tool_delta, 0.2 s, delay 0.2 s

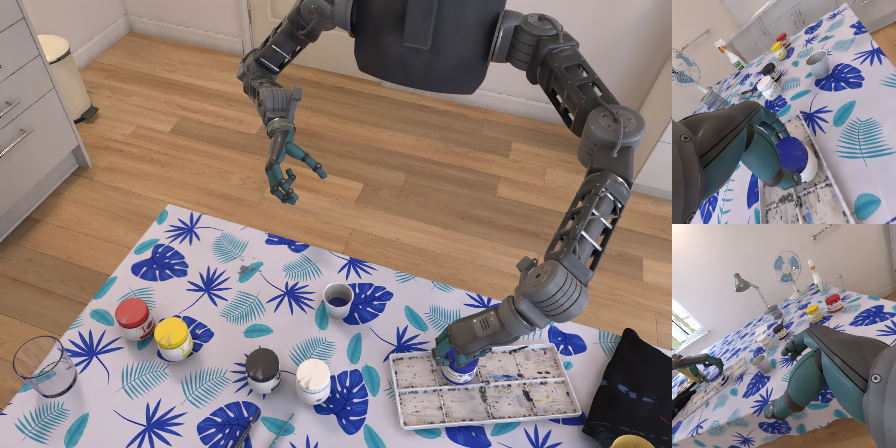R -44 790 821, 70 43 -58, -64 0 -77, 80, tips 15 -1 124, 24 94 126, 6 94 125, -10 41 66. L 245 852 456, 1 100 -1, 99 -1 15, 54, tips 16 -8 124, 25 -78 126, 7 -78 125, -10 -44 56. Base. Camera 919, 2 74 67, 100 -2 0

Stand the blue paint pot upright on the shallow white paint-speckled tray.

R500500500i500501500m500501500r500500500 L500500500500500500524t499508500i499486500m500486500r500501505
